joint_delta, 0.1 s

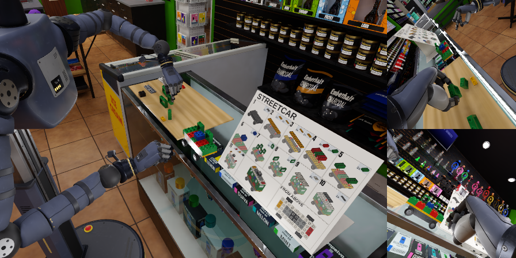R joints 0 36 -52 113 -91 -32 112, 456 -48 73, 78 37 -50, 45 22 86, 0, tips 21 44 80, 18 47 124, 6 43 74, -10 40 66, -22 39 60. L joints 69 82 -89 109 109 -44 -50, 434 325 94, 0 0 -100, -46 89 0, 15, tips 15 -25 124, 15 -66 125, 7 -45 63, -10 -43 56, -22 -42 51. Torso joints 865. Base. Camera 511 -748 674, 2 82 -58, 100 -3 0

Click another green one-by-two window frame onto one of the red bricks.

R500500500498497500504500t500501500i500500500m500500500r500500500l500500500 L573480463525471486574485t501486496i502514496m500501501r500500500l501501500 B500500500
